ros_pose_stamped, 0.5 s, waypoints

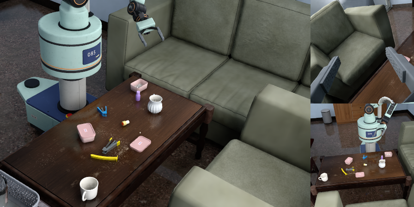R 522 36 859, 82 -48 -32, -56 -79 -26, 80. Camera 1422 -1424 1696, -41 71 -58, 83 56 9
pose: {position: {x: 0.5221, y: 0.0364, z: 0.8587}, orientation: {x: 0.747, y: -0.318, z: 0.580, w: 0.072}}
gripper: {position: 0.0800}

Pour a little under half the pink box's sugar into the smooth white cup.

pose: {position: {x: 0.5134, y: 0.0823, z: 0.7777}, orientation: {x: 0.804, y: -0.251, z: 0.535, w: 0.064}}
